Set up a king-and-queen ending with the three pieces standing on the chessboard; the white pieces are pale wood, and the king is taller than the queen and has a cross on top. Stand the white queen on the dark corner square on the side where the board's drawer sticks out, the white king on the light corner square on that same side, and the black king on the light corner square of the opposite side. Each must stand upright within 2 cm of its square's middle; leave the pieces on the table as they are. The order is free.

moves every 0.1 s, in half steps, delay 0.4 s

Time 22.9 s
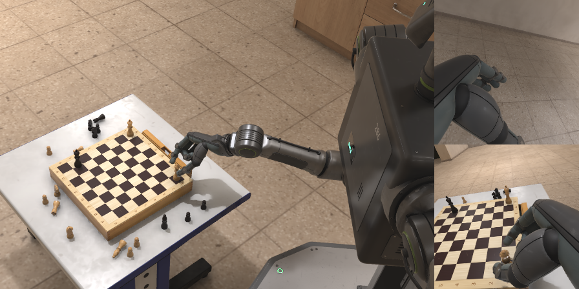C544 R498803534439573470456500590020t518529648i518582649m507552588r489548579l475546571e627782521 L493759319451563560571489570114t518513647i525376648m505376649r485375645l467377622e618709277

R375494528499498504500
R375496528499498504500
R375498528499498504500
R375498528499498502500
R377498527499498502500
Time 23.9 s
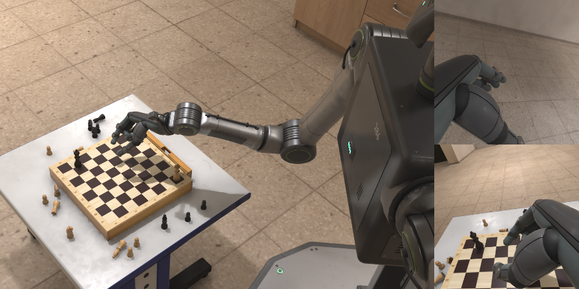C544 R451796543438571467453500588020t518529648i518582649m507552588r489548579l475546571e582776539 L493759319451563560571489570114t518513647i525376648m505376649r485375645l467377622e618708277

hold
hold
hold
R502500501
R498504499
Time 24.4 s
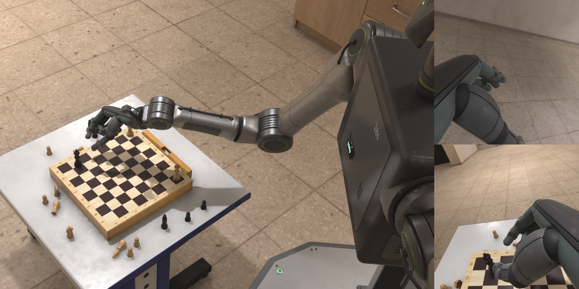C544 R435796546437570466452500588020t518529648i518582649m507552588r489548579l475546571e567770541 L493759319451563560571489570114t518513647i525376648m505376649r485375645l467377622e618708277

R484520491
R468536481
R458546475
R457548477
R466536482
R477526486
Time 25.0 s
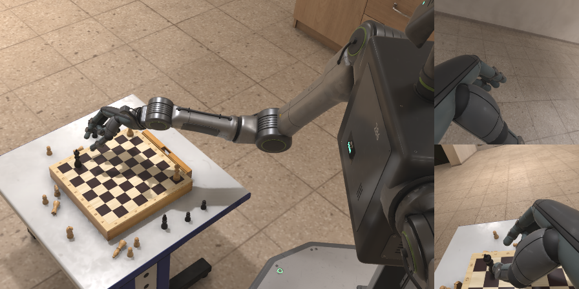C544 R433796546437570466452500588020t518529648i518582649m507552588r489548579l475546571e566770541 L493759319451563560571489570114t518513647i525376648m505376649r485375645l467377622e618708277

hold
R496506499
hold
hold
hold
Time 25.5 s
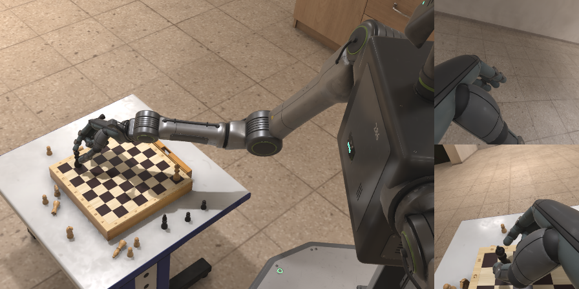C544 R425805541437570466452500588020t518529648i518582649m507552588r489548579l475546571e558768535 L493759319451563560571489570114t518513647i525376648m505376649r485375645l467377622e618708277

Rt500502500
Rt500505500i500496500
Rt500505500
Rt500505500
Rt500504500i500496500
Rt500504500i500496500
Rt500504500i500496500
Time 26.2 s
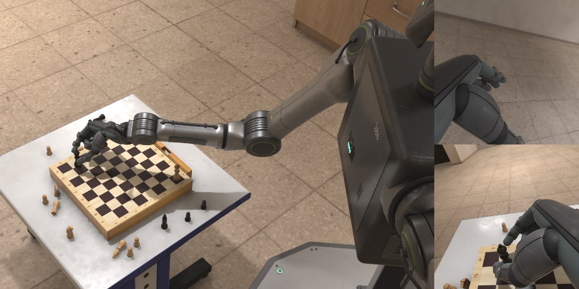C544 R425806541437570466452500588018t518531648i518581649m507552588r489548579l475546571e557767534 L493759319451563560571489570114t518513647i525376648m505376649r485375645l467377622e618708277

Rt499504500i500496500
Rt499504500i500496500
Rt500504500i501496500
Rt500504500i500496500
Rt500504500i500496500
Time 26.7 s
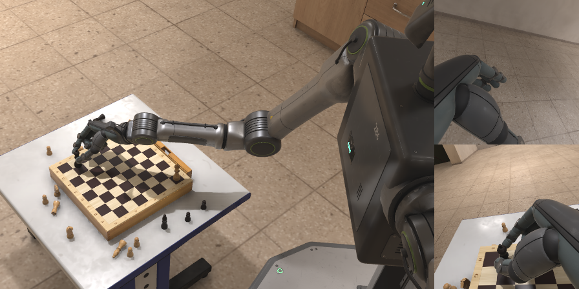C544 R425806541437570466452500588008t518538648i518575649m507552588r489548579l475546571e557767534 L493759319451563560571489570114t518513647i525376648m505376649r485375645l467377622e618708277

R502496501t500501500i500499500
R502490501t500501499i500499499m500500499r500501499l500500499
R502480501m500500498r500501498
R503468499t500504499i500497499m500500497r500501497l500501498
R504462495
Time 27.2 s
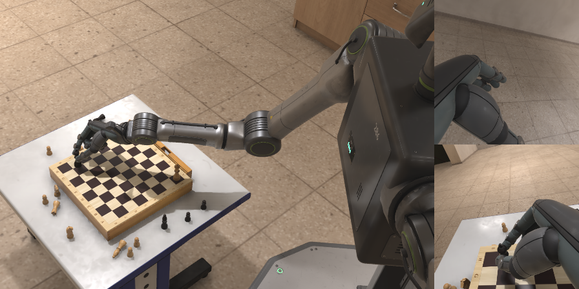C544 R425806541437570466452500588001t518542648i519571650m507552588r489548579l475546571e557767534 L493759319451563560571489570114t518513647i525376648m505376649r485375645l467377622e618708277

R504472495
R503484497m500500499
hold
hold
hold
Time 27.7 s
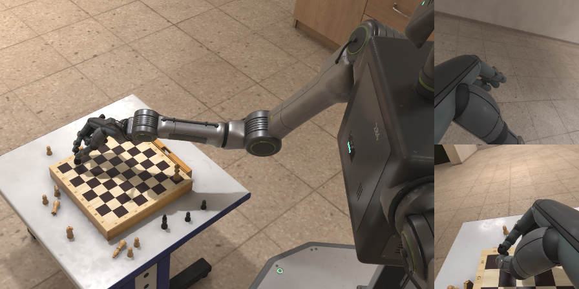C544 R425802541437570466453500588000t518543648i519570649m508552586r489549576l475547569e558768535 L493759319451563560571489570114t518513647i525376648m505376649r485375645l467377622e618708277

R512494483500494500500
R525492462500490500500
R542492438500482500500
R550492424500474500500
R556494413498468499500
R559496410497462501500
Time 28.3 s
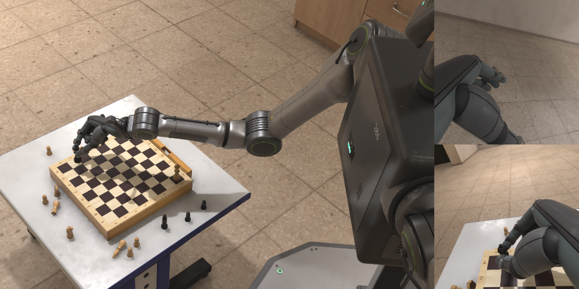C544 R425800539438570466452500588000t517543648i519570649m508552585r489549576l475547569e558768535 L493759319451563560571489570114t518513647i525376648m505376649r485375645l467377622e618708277

R562498407497460501500
R562498407499458502500
R561498404500460500500
R561502404498462499500
R557506409498466499500
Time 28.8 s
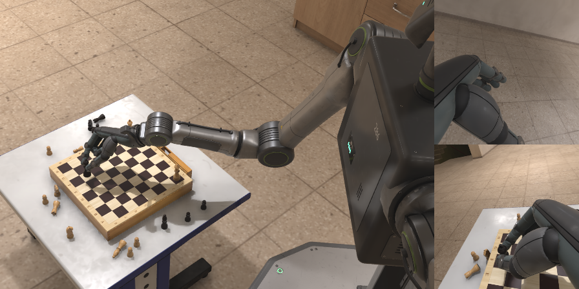C544 R436799523445571456437500578000t517543648i519570649m508552585r489549576l475547569e568774530 L493759319451563560571489570114t518513647i525376648m505376649r485375645l467377622e618708277

R552516418498472499500
R539528439498480499500
R526536460
R513532481
R506524494
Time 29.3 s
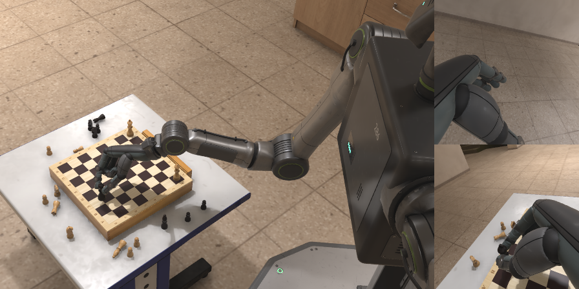C544 R449799503459571442418499558000t517543648i519570649m508552585r489549576l475547569e578778522 L493759319451563560571489570114t518513647i525376648m505376649r485375645l467377622e618708277

hold
R502506501
hold
hold
hold
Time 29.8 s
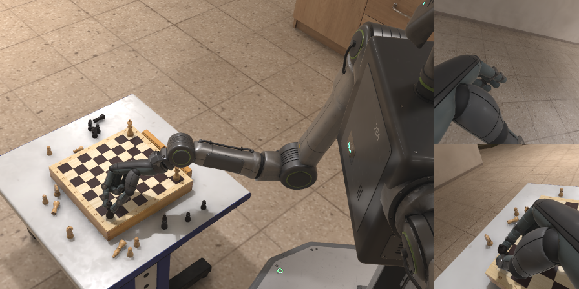C544 R455805494464570439414500551000t517543648i519570649m508552585r489549576l475547569e582780517 L493759319451563560571489570114t518513647i525376648m505376649r485375645l467377622e618708277

Rt500501500i500499500
Rt499500500i500499500
Rt500499500i500501500
hold
Rt500499500i500502500
Rt500499500
Rt500494500i499506500
Rt500490500i499509500m500500502r500500501l500500501
Rt500488500i499511500r500500502
Rt500492500i499506500m500500502l500500502
Ri500502500m500500501r500499502l500499501
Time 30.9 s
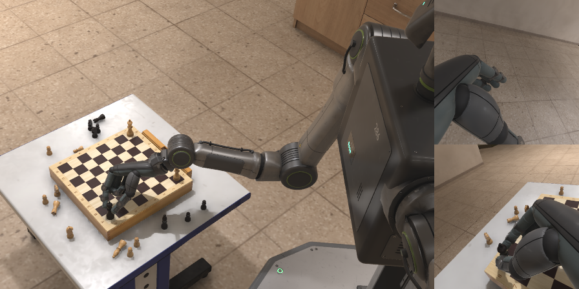C544 R455806494464570439414500551003t518541648i519572649m508552585r489549576l475547569e582780517 L493759319451563560571489570114t518513647i525376648m505376649r485375645l467377622e618708277

Rm500500501
Rl501499501
hold
R503488505
R506474508
R514452515
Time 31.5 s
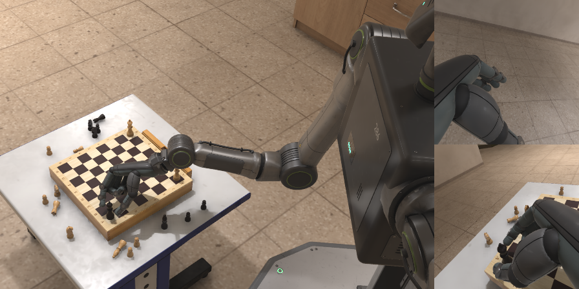C544 R455806494464570439414500551020t517529648i518582649m508552588r489548579l474546570e582780517 L493759319451563560571489570114t518513647i525376648m505376649r485375645l467377622e618708277

R525432521
R541416524
R558408523
R573410520
R584414515
R581424510
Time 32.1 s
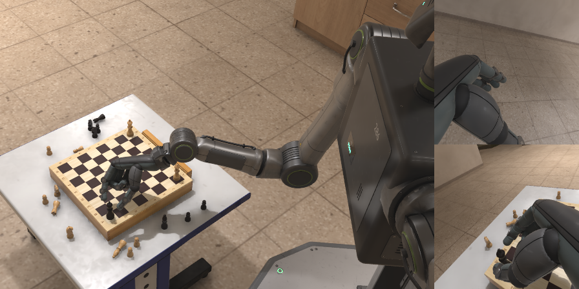C544 R457800496464570439414500551020t517529648i518582649m508552588r489548579l475546571e583780519 L493759319451563560571489570114t518513647i525376648m505376649r485375645l467377622e618708277

R571438509
R551456506
R528476503
hold
hold
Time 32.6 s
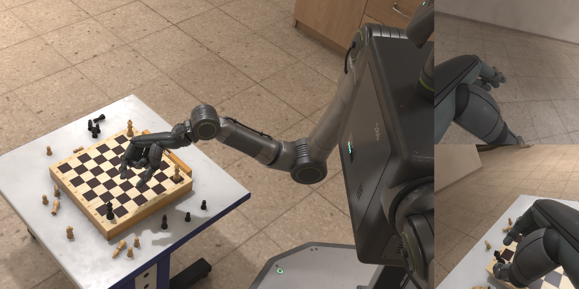C544 R471782500463570439414500551020t517529648i518582649m508552588r489548579l475546571e592781524 L493759319451563560571489570114t518513647i525376648m505376649r485375645l467377622e618708277

hold
hold
hold
hold
hold
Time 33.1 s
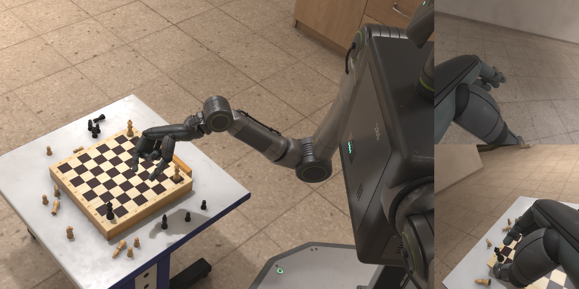C544 R477776500464570439414500551020t517529648i518582649m508552588r489548579l475546571e595781526 L493759319451563560571489570114t518513647i525376648m505376649r485375645l467377622e618708277

hold
hold
hold
hold
hold
